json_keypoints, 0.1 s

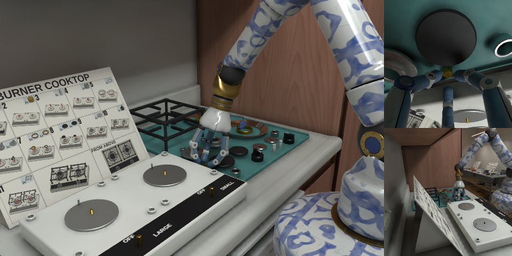R 507 -37 36, 12 31 -94, -63 76 17, 25, tips 0 -20 147, 18 10 147, -18 10 147. Base. Camera -48 649 472, 61 -70 -36, -76 -65 -2
{"arm": {"points": [492.9, -74.2, 149.0, 520.8, -54.3, 31.9, 492.9, -20.5, 39.5], "thumb": [0.0, -20.2, 147.0], "index": [17.7, 10.2, 146.7], "middle": [-17.5, 10.0, 146.6]}, "base": [0.0, 0.0, 0.000]}

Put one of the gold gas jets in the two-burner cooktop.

{"arm": {"points": [492.2, -75.5, 144.8, 520.2, -55.8, 27.6, 492.0, -21.6, 35.3], "thumb": [0.0, -20.3, 147.0], "index": [18.1, 10.7, 146.7], "middle": [-17.6, 10.2, 146.6]}}
